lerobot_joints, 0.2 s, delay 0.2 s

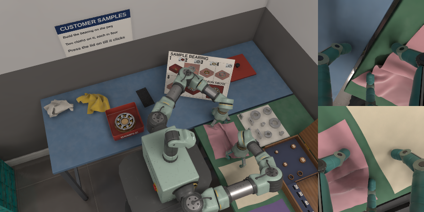R joints 97 9 -114 96 -110 85 31, 463 -15 17, 0 -9 -100, -87 -49 4, 81, tips 0 -51 147, 43 25 147, -38 24 146. L joints 83 46 -95 108 -134 105 -2, 472 257 17, 0 10 -100, 86 -51 -5, 79, tips 0 50 147, 42 -24 147, -37 -23 146. Torso joints 306. Base. Camera -200 -418 1560, 20 50 -84, 93 -36 1
{"right_j1.pos": 97.3, "right_j2.pos": 8.8, "right_j3.pos": -114.5, "right_j4.pos": 95.9, "right_j5.pos": -110.2, "right_j6.pos": 84.8, "right_j7.pos": 31.1, "right_grip.pos": 57, "right_thumb_x.pos": 0.0, "right_thumb_y.pos": -51.4, "right_thumb_z.pos": 147.0, "right_index_x.pos": 42.6, "right_index_y.pos": 24.7, "right_index_z.pos": 147.1, "right_middle_x.pos": -38.5, "right_middle_y.pos": 24.1, "right_middle_z.pos": 146.2, "left_j1.pos": 83.3, "left_j2.pos": 46.4, "left_j3.pos": -94.8, "left_j4.pos": 107.5, "left_j5.pos": -133.6, "left_j6.pos": 105.4, "left_j7.pos": -2.3, "left_grip.pos": 56, "left_thumb_x.pos": 0.0, "left_thumb_y.pos": 50.3, "left_thumb_z.pos": 146.7, "left_index_x.pos": 42.0, "left_index_y.pos": -24.4, "left_index_z.pos": 146.9, "left_middle_x.pos": -36.9, "left_middle_y.pos": -23.0, "left_middle_z.pos": 145.8, "t1.pos": 305.9, "forward.pos": 0.0, "left.pos": 0.0, "turn_left.pos": 0.0}

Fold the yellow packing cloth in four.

{"right_j1.pos": 96.9, "right_j2.pos": 8.0, "right_j3.pos": -114.6, "right_j4.pos": 95.2, "right_j5.pos": -110.2, "right_j6.pos": 84.9, "right_j7.pos": 31.1, "right_grip.pos": 68, "right_thumb_x.pos": 0.0, "right_thumb_y.pos": -54.8, "right_thumb_z.pos": 146.8, "right_index_x.pos": 46.2, "right_index_y.pos": 26.7, "right_index_z.pos": 147.0, "right_middle_x.pos": -53.5, "right_middle_y.pos": 30.1, "right_middle_z.pos": 146.2, "left_j1.pos": 83.1, "left_j2.pos": 46.0, "left_j3.pos": -94.9, "left_j4.pos": 107.6, "left_j5.pos": -133.9, "left_j6.pos": 105.5, "left_j7.pos": -1.7, "left_grip.pos": 68, "left_thumb_x.pos": 0.0, "left_thumb_y.pos": 54.9, "left_thumb_z.pos": 146.7, "left_index_x.pos": 45.8, "left_index_y.pos": -26.4, "left_index_z.pos": 146.6, "left_middle_x.pos": -55.2, "left_middle_y.pos": -30.8, "left_middle_z.pos": 145.8, "t1.pos": 305.6, "forward.pos": 0.0, "left.pos": 0.0, "turn_left.pos": 0.0}
